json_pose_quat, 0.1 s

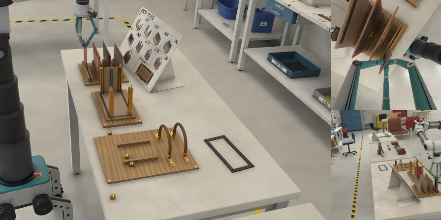R 398 126 130, 0 0 -100, -99 12 0, 0, tips 0 -9 198, 4 3 198, -3 3 197. Base. Camera -89 -1647 909, 41 75 -53, 90 -43 8
{"arm": {"position": [0.398, 0.126, 0.130], "rotation": [0.003, -0.663, 0.749, 0.000], "gripper": 0.000, "thumb": [0.000, -0.009, 0.198], "index": [0.004, 0.003, 0.198], "middle": [-0.003, 0.003, 0.197]}, "base": [0.000, 0.000, 0.000]}

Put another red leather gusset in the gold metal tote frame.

{"arm": {"position": [0.397, 0.126, 0.160], "rotation": [0.002, -0.663, 0.748, 0.001], "gripper": 0.035, "thumb": [0.000, 0.015, 0.187], "index": [-0.024, -0.014, 0.181], "middle": [0.024, -0.014, 0.181]}}
